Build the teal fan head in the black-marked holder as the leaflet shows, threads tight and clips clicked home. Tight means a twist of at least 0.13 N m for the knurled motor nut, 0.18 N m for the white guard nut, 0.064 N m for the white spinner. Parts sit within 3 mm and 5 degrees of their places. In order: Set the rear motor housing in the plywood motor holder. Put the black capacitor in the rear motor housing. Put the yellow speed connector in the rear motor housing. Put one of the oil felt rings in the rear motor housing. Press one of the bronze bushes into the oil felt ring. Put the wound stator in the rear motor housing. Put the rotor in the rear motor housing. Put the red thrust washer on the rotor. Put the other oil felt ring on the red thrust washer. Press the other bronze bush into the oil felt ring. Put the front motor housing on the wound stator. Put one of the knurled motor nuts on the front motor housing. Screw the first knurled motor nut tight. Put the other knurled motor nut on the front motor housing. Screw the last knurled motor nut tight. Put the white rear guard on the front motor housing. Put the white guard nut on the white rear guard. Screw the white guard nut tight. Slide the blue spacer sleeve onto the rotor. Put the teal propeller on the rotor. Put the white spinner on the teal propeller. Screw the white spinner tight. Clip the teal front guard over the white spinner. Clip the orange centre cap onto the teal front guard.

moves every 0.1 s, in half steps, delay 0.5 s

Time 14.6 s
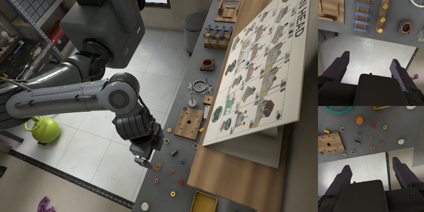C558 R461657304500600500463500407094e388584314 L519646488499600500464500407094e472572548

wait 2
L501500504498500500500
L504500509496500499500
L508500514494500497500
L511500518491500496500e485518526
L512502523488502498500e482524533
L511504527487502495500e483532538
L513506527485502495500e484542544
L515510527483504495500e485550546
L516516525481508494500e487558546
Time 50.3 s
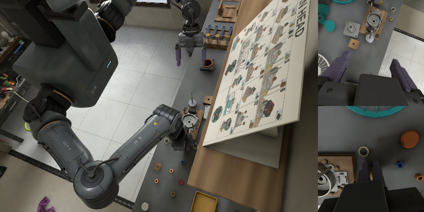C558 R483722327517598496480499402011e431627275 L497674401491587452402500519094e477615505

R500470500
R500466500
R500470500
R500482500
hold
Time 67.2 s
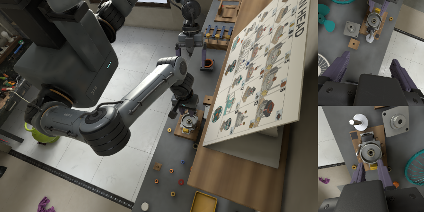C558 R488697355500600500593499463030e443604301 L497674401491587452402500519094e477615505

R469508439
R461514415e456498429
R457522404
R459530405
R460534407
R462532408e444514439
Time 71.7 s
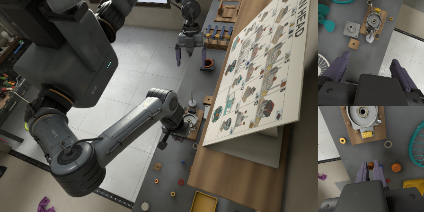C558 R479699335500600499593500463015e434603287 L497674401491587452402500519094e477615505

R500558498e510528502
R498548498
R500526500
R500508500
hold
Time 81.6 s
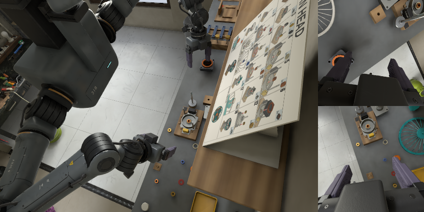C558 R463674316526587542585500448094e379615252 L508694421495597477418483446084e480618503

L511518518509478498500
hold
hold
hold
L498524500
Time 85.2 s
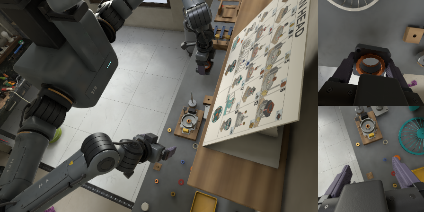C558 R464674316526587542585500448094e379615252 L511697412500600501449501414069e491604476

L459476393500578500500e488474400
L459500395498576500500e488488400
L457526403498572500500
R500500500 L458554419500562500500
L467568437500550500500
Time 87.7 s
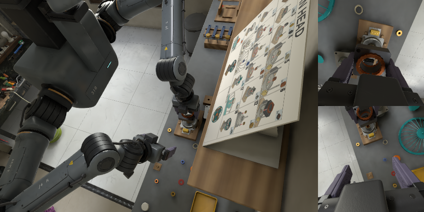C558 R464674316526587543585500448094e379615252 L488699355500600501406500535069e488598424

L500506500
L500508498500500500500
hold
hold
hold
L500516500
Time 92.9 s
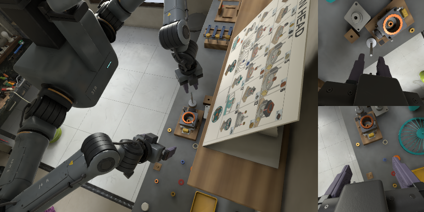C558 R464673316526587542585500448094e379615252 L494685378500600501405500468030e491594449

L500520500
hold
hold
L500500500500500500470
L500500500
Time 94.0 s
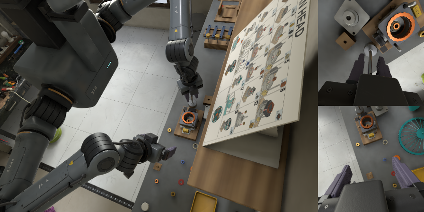C558 R464673316526587542585500448094e379615252 L494702378500600501405500468019e494602445

L500472498
L499444494500498500500
L496416479500488500500
L490400466500480500500e467438480
L483402448500474500500e458428462
L479418435500468500500e465450449
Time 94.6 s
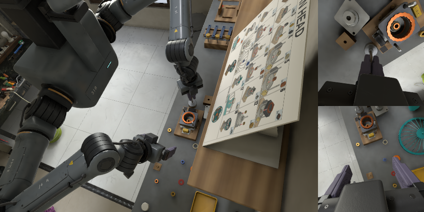C558 R463674315526587542585500448094e379615252 L494699378500600501405500468007e494601446

L479452425500468500500e478480435
L481490425500472500500e486502430
L489524451500482500500
L497548481
L503552496
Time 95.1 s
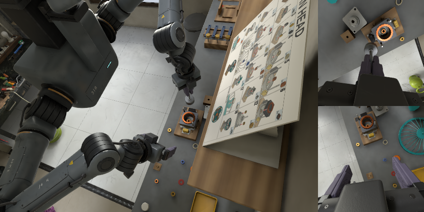C558 R464673316526587542585500448094e379615252 L490675367499600501414500449007e486587438

L502544500
L500524500
hold
hold
L502510502
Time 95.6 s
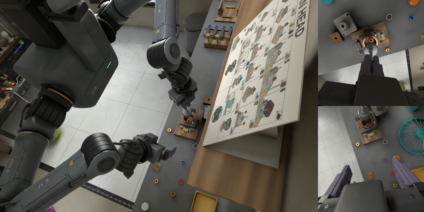C558 R464674316526587543585500448094e379615252 L488682356499600501422500437007e486592427

L502524500
L502528500
L502522500
L500512500
L500504500
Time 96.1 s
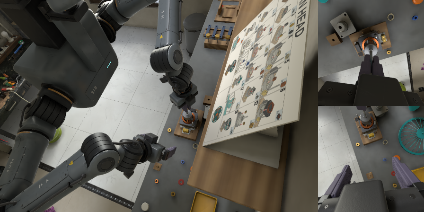C558 R464673316526587542585500448094e379615252 L488686356499600501422500437007e487594426

hold
hold
L500498500500500498500
L502500500
L502506500
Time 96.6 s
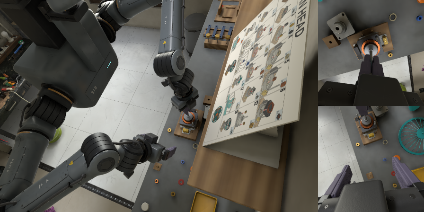C558 R464673316526587542585500448094e379615252 L488691356499600501422500437007e489597425

L500512500e499502496
L500512500e498502498
Le502504500
hold
hold
L498504500
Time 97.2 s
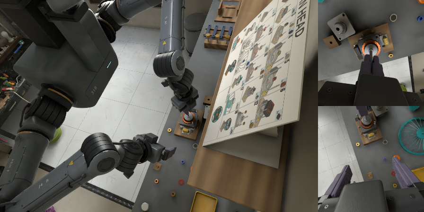C558 R464673316526587542585500448094e379615252 L488692356500600501422501437007e488597425

L496496499
L498494500
hold
hold
hold
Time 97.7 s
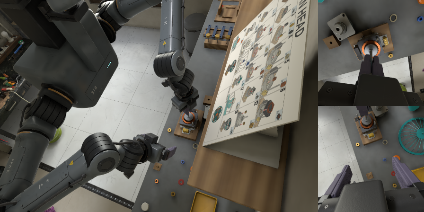C558 R464674315526587542585500448094e379615252 L488692356500600501422501437007e488597425

L500498502498500500500
L500500502
L500506502
L500510500
L500508500
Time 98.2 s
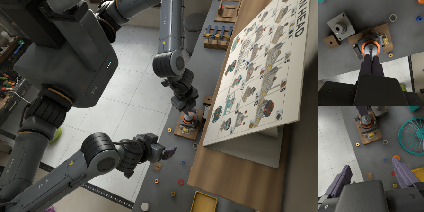C558 R464673316526587542585500448094e379615252 L488691356500600501422501437007e488596425

hold
hold
L498500500
L498492500
L498490500
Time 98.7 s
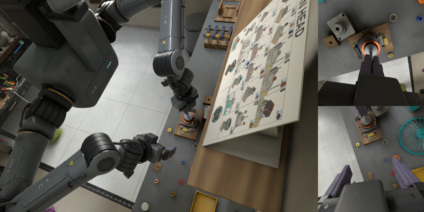C558 R464673316526587542585500448094e379615252 L488692356500600501422500437007e489597426

hold
hold
hold
L502500500
L504502501
L504508501
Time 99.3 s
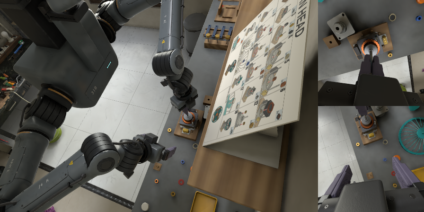C558 R464673316526587543585500448094e379615252 L488691356500600501422500438007e488596426

L502512500
hold
hold
L498498500
L496490499
L496488497
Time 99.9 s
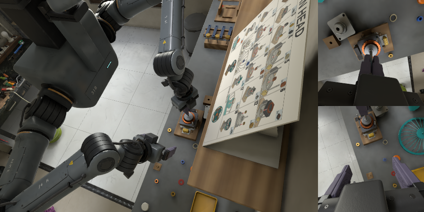C558 R464673316526587542585500448094e379615252 L488692356500600501422500437007e489597426

hold
hold
hold
L502502500
L502506498
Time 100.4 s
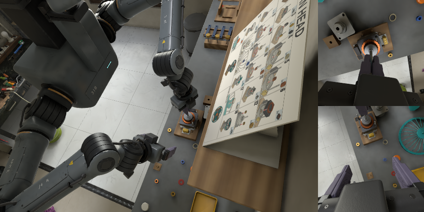C558 R464674316526587543585500448094e379615252 L488690356500600501422500437007e489597426

hold
hold
hold
L500500500
L498504500
L498506500
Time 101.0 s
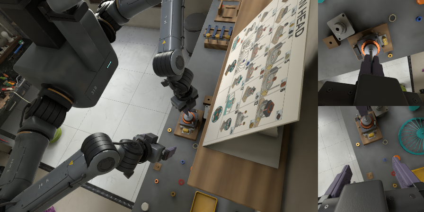C558 R464673316526587542585500448094e379615252 L488691355500600501422500437007e489597426

L500506500
hold
hold
hold
L500506500e500498502
L500514500e502504500
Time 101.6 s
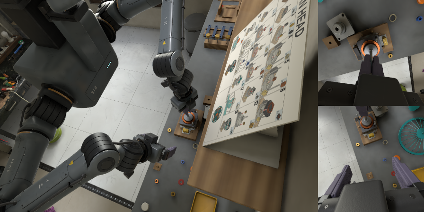C558 R464673316526587543585500448094e379615252 L488692356500600501422501437007e489598425

L500516500e504508501
L500514500e502508498
L500508500500500502500e502504500
L500502500
hold
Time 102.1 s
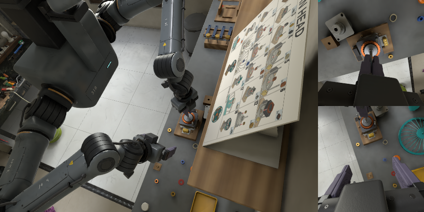C558 R464674316526587543585500448094e379615252 L488695356500600500422500437007e489598425

hold
hold
hold
L498500500
hold
hold
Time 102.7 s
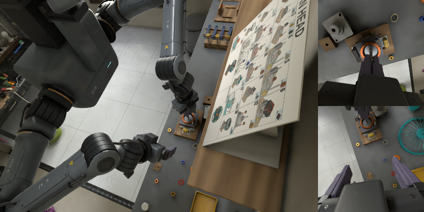C558 R464673316526587543585500448094e379615252 L488697356500600500422500437007e490599425

L498502500500500500514
L498502500500500500513
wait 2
L502498500
L502482500
L500464500
L500452502
L501446504
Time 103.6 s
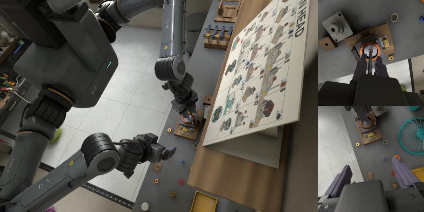C558 R464674316526587542585500448094e379615252 L488697355500600500422500437021e489600425

L505448525494510501500
L511452551487520502540e504472586
L516458576484530501540e504478621
L518464589479540502540e503494647
L517474597474548499540e496514666
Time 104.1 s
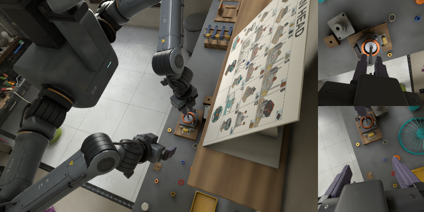C558 R464673315526587543585500448094e379615252 L488687356500600500422500437020e488595427

L518484599468554496540e482530676
L519492597463558491540
L519498595459560488533
L516498580466550488500
L512494557474534489500
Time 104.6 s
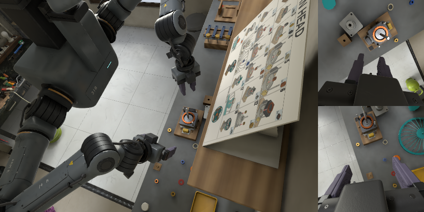C558 R464673315526587543585500448094e378615252 L492676377497598482406491467047e488592463

L509496530485518493500
L504500511
hold
L500500500500500500500
hold
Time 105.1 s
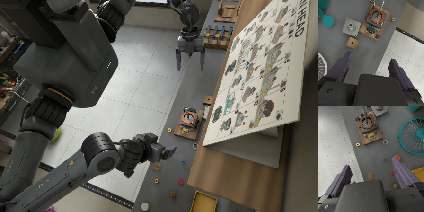C558 R464674316526587543585500448094e378615252 L497674399491588454401499517093e476608503

R500502500500500500460
R506516489495502503460
R511538476491504506460
R517562462488508510500
R523580451483510513460
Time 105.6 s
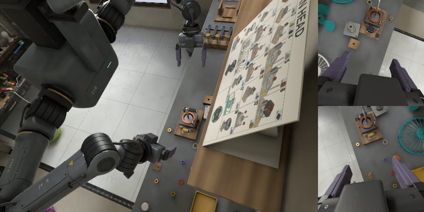C558 R464674316526587543585500448094e379615252 L497674401491587452402500519093e475610505

R524588446479510514467
R525590442479512514500e555502512
R523588441479512514500
R523584443479512514500
R519570455482510511500
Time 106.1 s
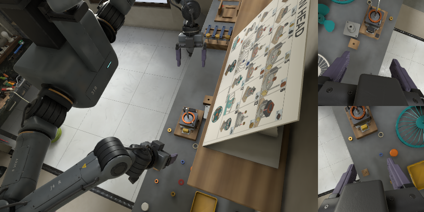C558 R467687308521592533582501443057e386616253 L497674401491587452402500519093e475610505

R514552470487506506500
R507528485491504502500
R501508494
R500500498500500500500
hold
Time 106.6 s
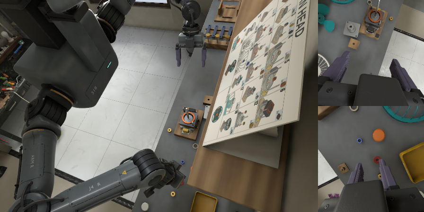C558 R473710292510599513576501435038e401619257 L497674401491587452402500519093e475610505

R500502500
R500520502
R499544504
R501552504e512516502
R502546502
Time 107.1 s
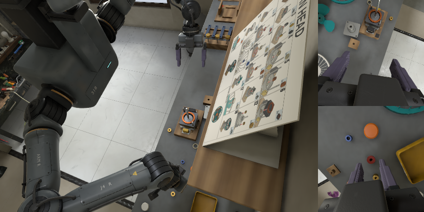C558 R474714290509599510575500434038e404620257 L497674401491587452402500519093e475610505

R504528503
hold
R500500500
R500500500500500500462
hold
